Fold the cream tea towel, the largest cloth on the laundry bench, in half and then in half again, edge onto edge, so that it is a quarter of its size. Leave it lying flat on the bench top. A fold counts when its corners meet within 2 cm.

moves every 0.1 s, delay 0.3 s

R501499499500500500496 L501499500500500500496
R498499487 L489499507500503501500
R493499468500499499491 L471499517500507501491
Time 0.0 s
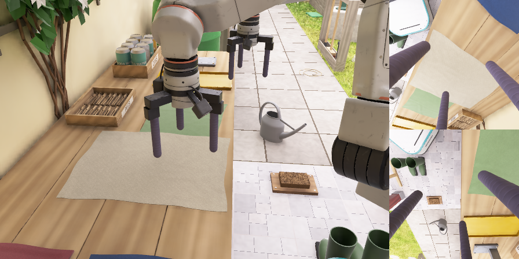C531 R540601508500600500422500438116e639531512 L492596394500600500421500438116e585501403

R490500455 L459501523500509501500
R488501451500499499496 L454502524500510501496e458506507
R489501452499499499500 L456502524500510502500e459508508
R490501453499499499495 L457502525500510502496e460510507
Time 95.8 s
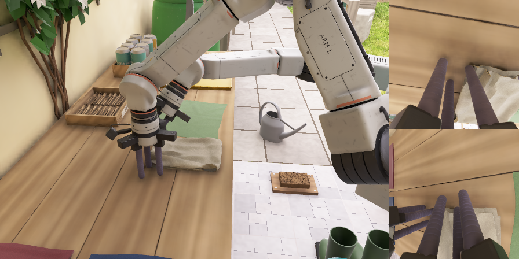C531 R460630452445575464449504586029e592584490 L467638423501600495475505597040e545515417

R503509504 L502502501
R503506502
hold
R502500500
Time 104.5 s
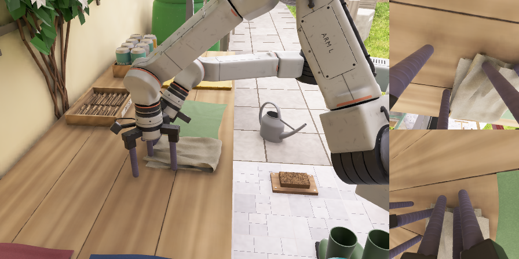C531 R460634457444575463449504586029e593587492 L469636428501600495475505597102e548515419

L501500488
L501500488
L501500488
L501500488e496502501
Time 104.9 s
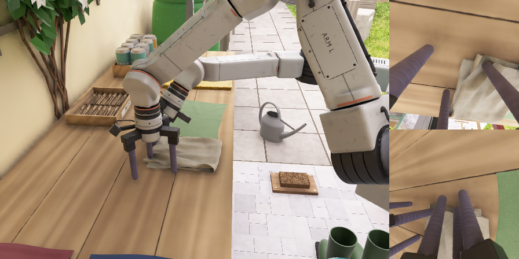C531 R460634458445575463449504586029e593587492 L469636425501600495475505597102e547514417

L501500489e497503502
L501500493
hold
hold
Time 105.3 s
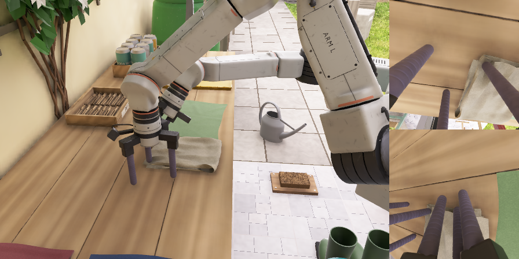C531 R460634458444575463449504586028e593587492 L469637420501600496475505597102e547513415

hold
L500500496
L500500493
L501500491
L501500491
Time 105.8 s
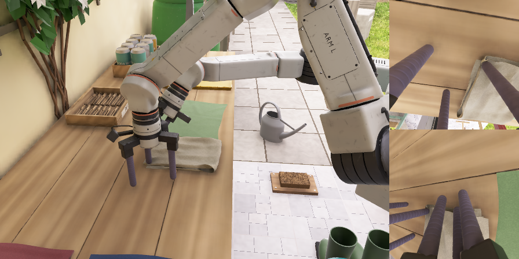C531 R460634458444575463449504586028e593587492 L469637419501600496475505597102e547513415

hold
hold
hold
L501495500
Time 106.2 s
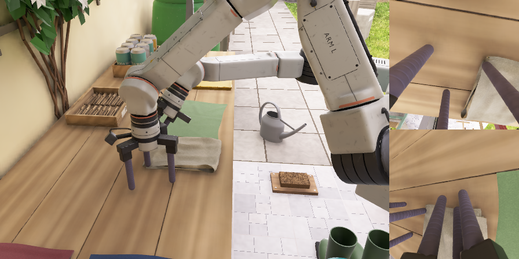C531 R460634457445575463449504586029e593587492 L468637416501600496475505597102e546512413

L501492502
L502494510
L503499516
L503504512
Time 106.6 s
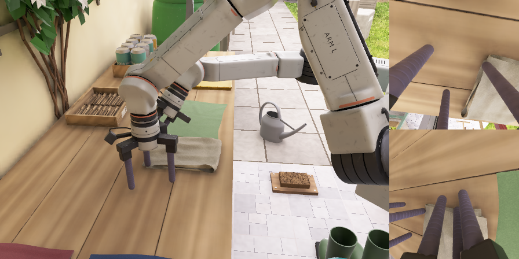C531 R460634458445575463449504586029e593587492 L468635416501600495475505597102e547512414

L502505505
L501503501
L501501499
L500501497
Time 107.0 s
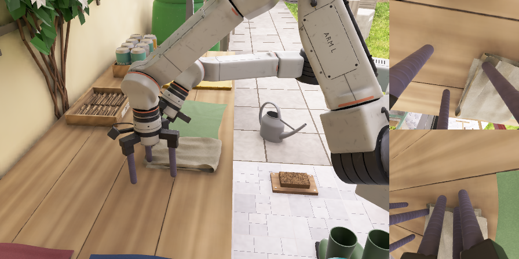C531 R460634458445575463449504586029e593587492 L469636421501600495475506597102e547513416

L500501495
L500500494
L500500494
hold
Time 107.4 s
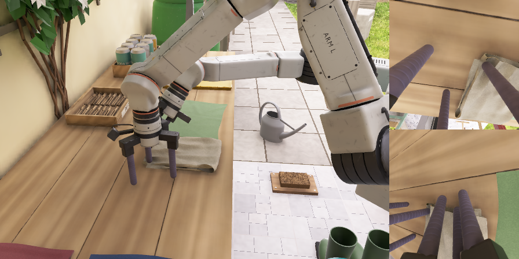C531 R460634458444575463449504586028e593587492 L469637420501600496475505597102e546513415

L501499497e498504506
L501495497
L501490498
L501491499
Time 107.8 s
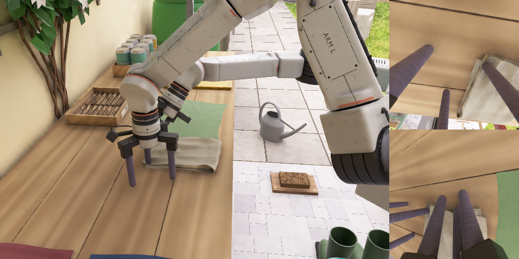C531 R460634458444575463449504586029e593587492 L469636419501600496476505597102e546513415

hold
hold
hold
hold
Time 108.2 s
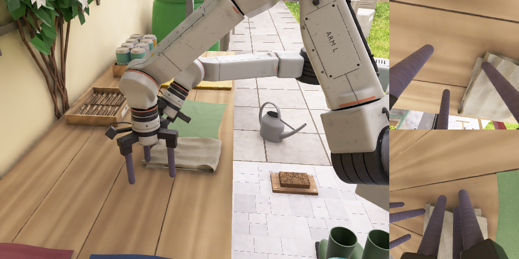C531 R460634458445575463449504586029e593587492 L469634418501600495475505597102e548512414

hold
L502498501
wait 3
R501493500 L501493498
R502485500 L501487497
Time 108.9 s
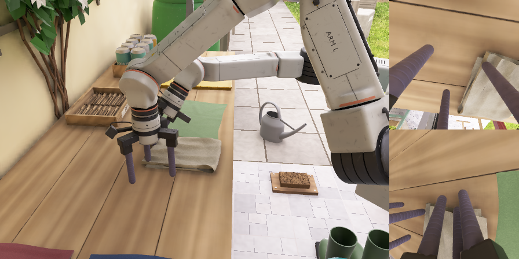C531 R460634458445575463449504586029e593587492 L469634419501600495475505597102e548512415

R503478499 L502484498
R504478499 L502484498
R504486500 L501490499
hold
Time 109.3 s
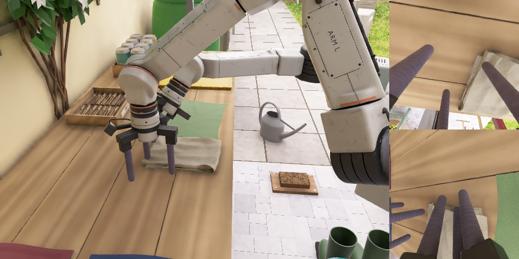C531 R460629458445575464449504586029e594584493 L469630418501600495475505597102e550510413

L501499500
R501499500
hold
hold
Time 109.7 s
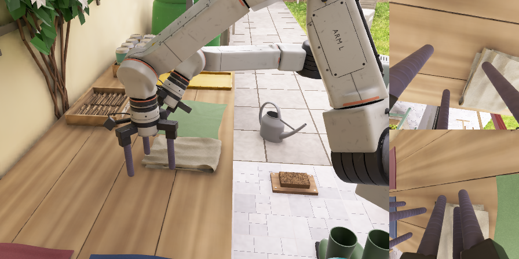C531 R461626458445575464449504586029e594582493 L469627418501600495475505597102e551510412

hold
R502498500 L502499499
hold
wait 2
R501509499 L502506508e495507510
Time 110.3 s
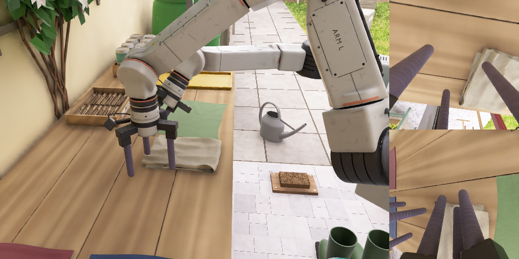C531 R461625458445575464449504586029e594582493 L469627417501600495475505597102e551510412

R499518499 L503514515
R499518500 L503517515
R501513500 L502515511
R502507498 L502511505
R502503499 L502507502
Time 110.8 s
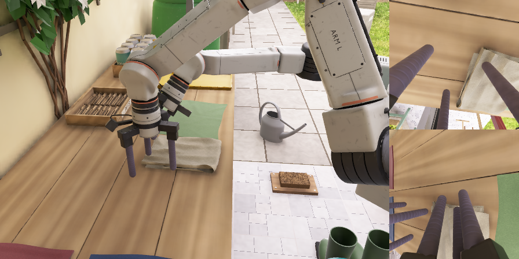C531 R460631458445575464449504586029e593585492 L469632422501600495475506597102e550512416

L502503500
L501500498
L501500496
R502500499 L500500494
